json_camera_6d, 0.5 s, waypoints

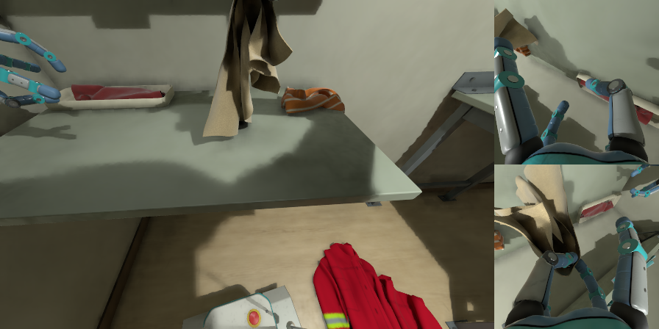R -3 -235 210, -58 2 81, -43 -86 -28, 0, tips 0 -7 121, 75 0 122, 0 4 119, -75 0 122. L -340 -145 288, 51 5 86, -42 88 20, 40, tips 0 27 123, 96 0 108, 0 -26 123, -96 0 109. Base. Head -15 45. Camera 1002, 0 -71 -71
{"right": {"position": [-0.003, -0.235, 0.210], "rotation": [-0.692, 0.510, -0.511, -0.425, -0.860, -0.282], "gripper": 0.000, "thumb": [0.000, -0.007, 0.121], "index": [0.075, 0.000, 0.122], "middle": [0.000, 0.004, 0.119], "ring": [-0.075, 0.000, 0.122]}, "left": {"position": [-0.340, -0.145, 0.288], "rotation": [0.748, 0.466, -0.473, -0.422, 0.884, 0.202], "gripper": 0.040, "thumb": [0.000, 0.027, 0.123], "index": [0.096, 0.000, 0.108], "middle": [0.000, -0.026, 0.123], "ring": [-0.096, 0.000, 0.109]}, "base": [0.000, 0.000, 0.000], "head": [-0.261, 0.784]}

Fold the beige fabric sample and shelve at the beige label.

{"right": {"position": [-0.002, -0.245, 0.200], "rotation": [-0.692, 0.510, -0.511, -0.426, -0.860, -0.282], "gripper": 0.000, "thumb": [0.000, 0.016, 0.102], "index": [0.075, 0.000, 0.122], "middle": [0.000, -0.024, 0.092], "ring": [-0.076, 0.000, 0.121]}, "left": {"position": [-0.340, -0.155, 0.277], "rotation": [0.748, 0.466, -0.473, -0.422, 0.884, 0.202], "gripper": 0.040, "thumb": [0.000, 0.027, 0.123], "index": [0.096, 0.000, 0.108], "middle": [0.000, -0.026, 0.123], "ring": [-0.096, 0.000, 0.109]}, "base": [0.000, 0.000, 0.000], "head": [-0.261, 0.784]}
